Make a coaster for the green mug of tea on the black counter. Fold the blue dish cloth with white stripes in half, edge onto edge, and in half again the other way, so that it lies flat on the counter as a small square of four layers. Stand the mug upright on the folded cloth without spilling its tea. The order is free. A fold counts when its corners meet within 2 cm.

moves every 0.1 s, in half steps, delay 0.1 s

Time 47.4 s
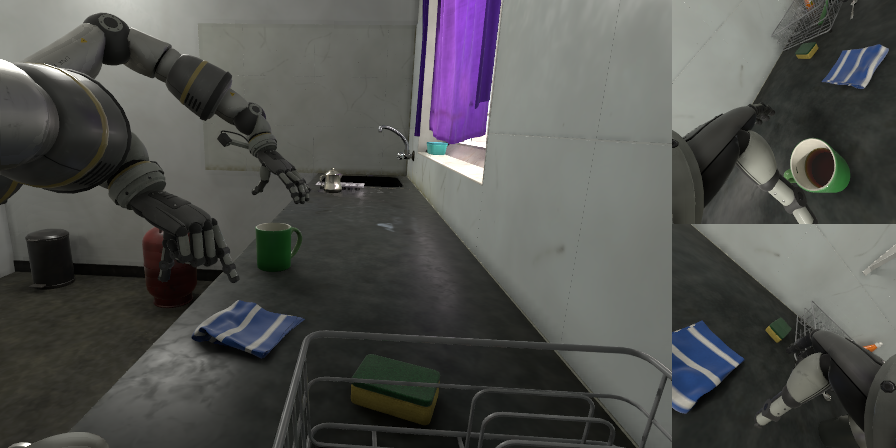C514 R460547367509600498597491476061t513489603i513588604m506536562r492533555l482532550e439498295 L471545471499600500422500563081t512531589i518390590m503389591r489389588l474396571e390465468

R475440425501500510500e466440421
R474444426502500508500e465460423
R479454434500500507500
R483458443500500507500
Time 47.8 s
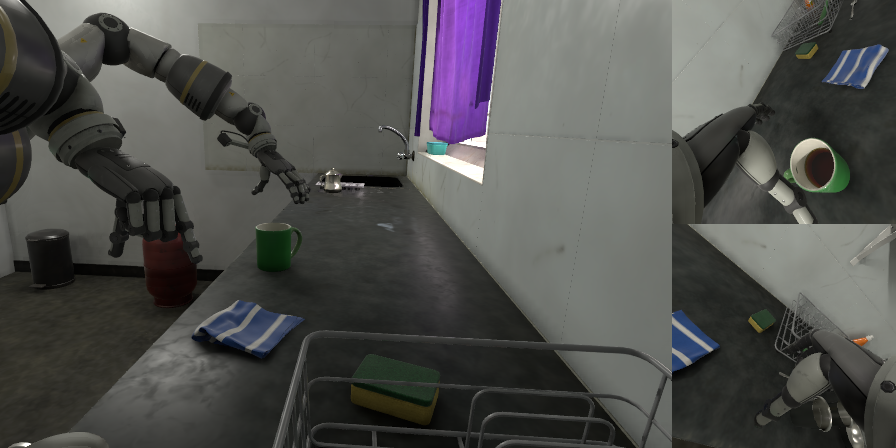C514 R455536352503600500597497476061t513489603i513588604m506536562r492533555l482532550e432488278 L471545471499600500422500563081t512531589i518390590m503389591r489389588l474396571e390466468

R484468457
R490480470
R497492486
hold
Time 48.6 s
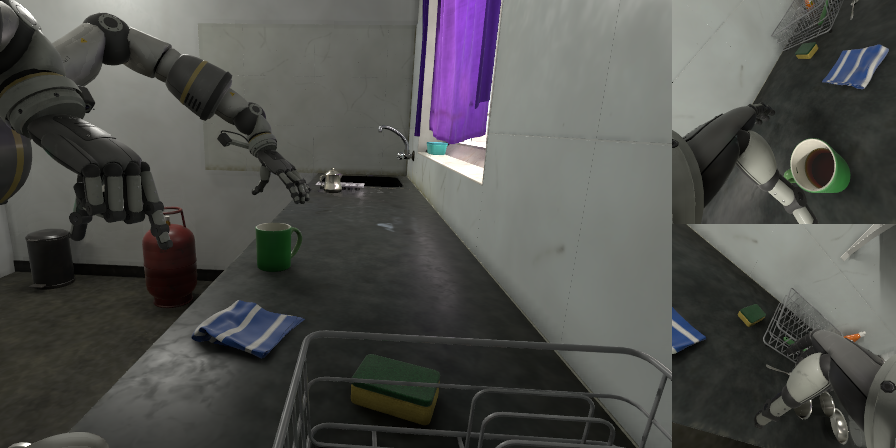C514 R452531345501600500597499476061t513489603i513588604m506536562r492533555l482532550e428487271 L471546471499600500422500563081t512530589i518390590m503389591r489389588l475396572e390466468

L494548499t500499501i500503502r500501501l501502502
L494548499t500497503i500504504m500505504r500503502l501502502
L495546497i500503503m500505504r500505503l500502502
L497544498t500496504i500505504m500505504r500505504l500503502
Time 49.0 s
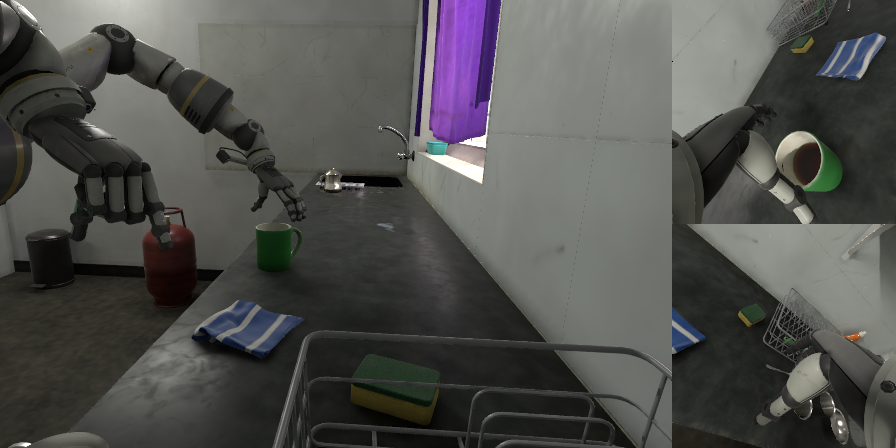C514 R452531345501600500597499476061t513489603i513588604m506536562r492533555l482532550e428487271 L470557470499600500422500563081t512527593i518395594m503394595r489395592l476402578e391471471

L498540499i500506504m500505504r500505504
L500536500t500497502i500506504m500505504r500504503l500501501
L500528500t500497501i500505503m500505503r500504503
L499520502t500497502m500504502
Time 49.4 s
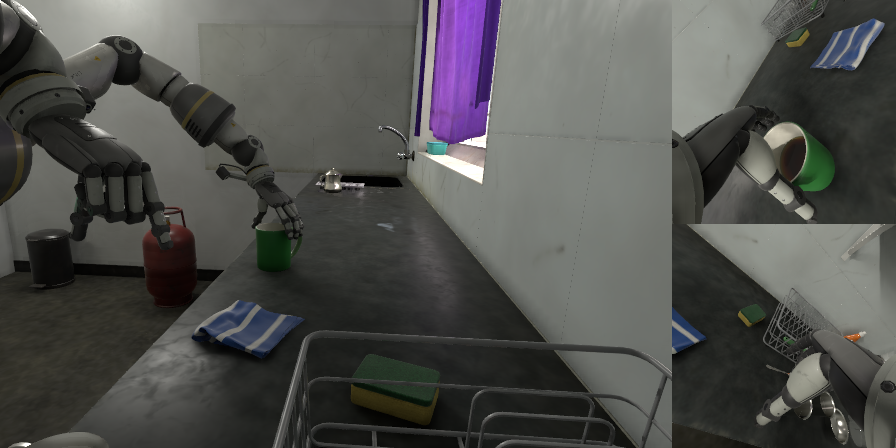C514 R452531345501600500597499476061t513489603i513588604m506536562r492533555l482532550e428487271 L469565470499600500422500563081t512523596i518402599m503400599r490400597l477405580e392475473

L500510500t500496502
L500504500t500496503i500502501
Lt501490504i500506503m500504501
Lt500499501i500501501m500502501r500502501l500502501
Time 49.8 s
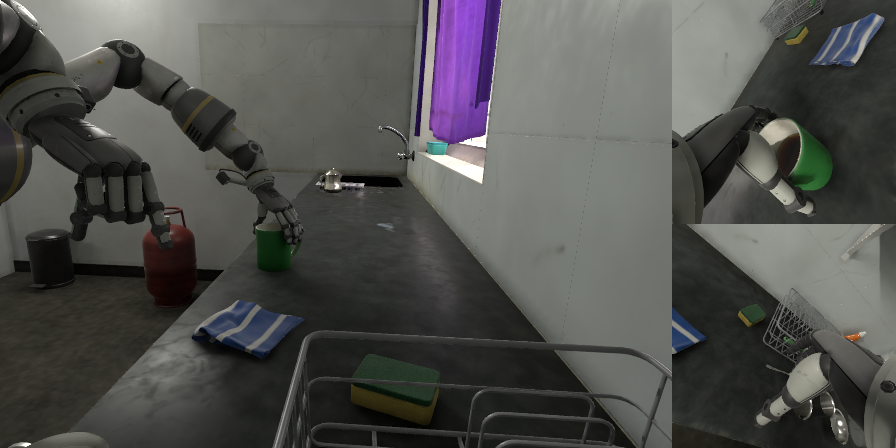C514 R452531345501600500597499476061t513489603i513588604m506536562r492533555l482532550e428487271 L469566471499600500422500563081t512517600i518405600m503403601r490402598l476404580e393476474

Lt500499501i500503502m500504503r500506503l500504503
Lt500505498i500503502l500504503
Li500504503m500504503r500505503l500505504
Li500504502m500505502r500504502
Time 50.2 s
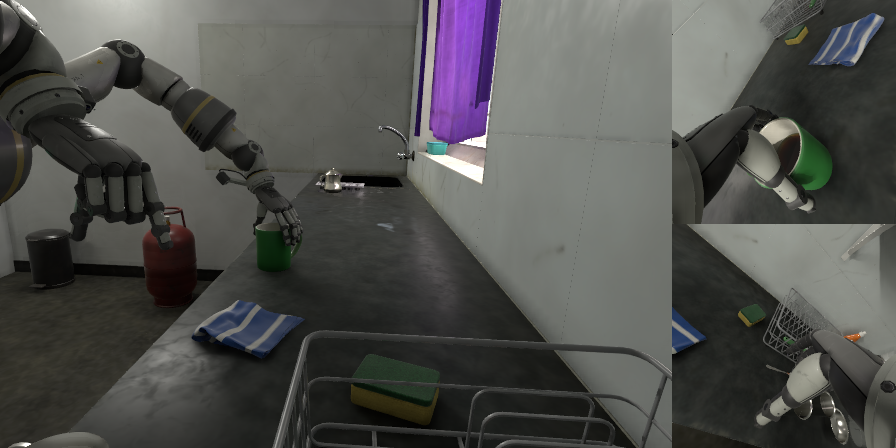C514 R452531345501600500597499476061t513489603i513588604m506536562r492533555l482532550e428487271 L469566471499600500422500563081t513519599i518408603m503407604r490407601l476409584e393476474

Li500505502m500505501r500505501l500505503
Li500500499m500505501r500505501l500504503
Li500499500m500504501r500505500
Li500498499m500506500r500506500
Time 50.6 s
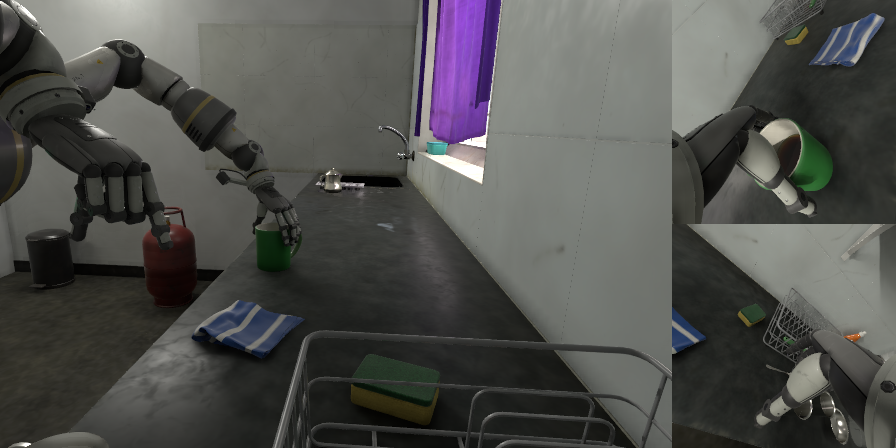C514 R452531345501600500597499476061t513489603i513588604m506536562r492533555l482532550e428487271 L469566471499600500422500563081t513520598i518410603m504413605r490413602l476415587e393476474

Li500499500m500505500r500505500l500503501
Li500501500m500505500r500506500l500504502
Lm500505500r500506500l500505502
Lm500505500r500505500l500505502
